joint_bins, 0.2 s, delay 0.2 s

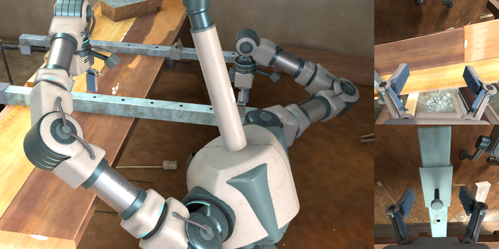R joints -61 60 111 133 107 -116 4, 221 -496 864, 0 0 -100, -22 98 0, 82. L joints 147 16 -81 77 -54 115 -108, 451 38 1107, 0 0 -100, 0 100 0, 96. Torso joints 134. Base. Camera -283 1113 1825, 34 -78 -52, -92 -40 1

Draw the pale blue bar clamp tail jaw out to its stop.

131 128 148 120 140 128 127 218 128 128 128 128 128 128 128 255 128 128 128 128
